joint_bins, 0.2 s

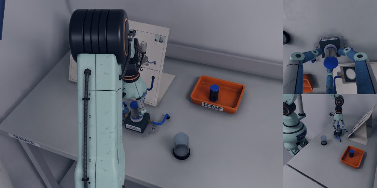R joints -21 24 107 -4 42 -30, 428 170 93, 0 0 -100, 58 81 0, 49, tips 0 -32 146, 28 16 146, -29 16 146. Torso joints 280. Base. Camera -215 -246 917, 61 37 -70, 43 -90 -10

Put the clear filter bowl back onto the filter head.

128 128 128 128 128 128 143 128 127 128 127 128 128 129 127 128 128 128 128 128
